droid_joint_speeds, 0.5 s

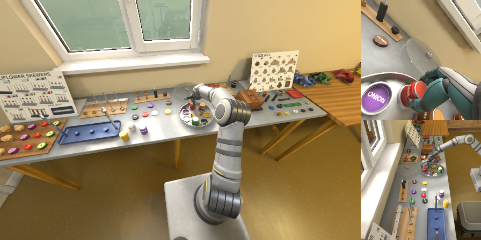R joints 26 43 25 78 -35 28 24, 646 -83 56, 0 0 -100, 98 -18 0, 37, tips 13 14 104, 18 64 105, 3 63 105. Torso joints 447. Base. Camera 16 143 636, 64 -13 -75, -20 -98 0

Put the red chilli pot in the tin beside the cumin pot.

[-0.01, 0.01, -0.01, 0.00, 0.00, -0.01, 0.00, 0.50, -0.004, -0.045, 0.009, 0.003, 0.033, 0.006, -0.001, 0.020, 0.005, -0.002, 0.000, 0.000, 0.000]
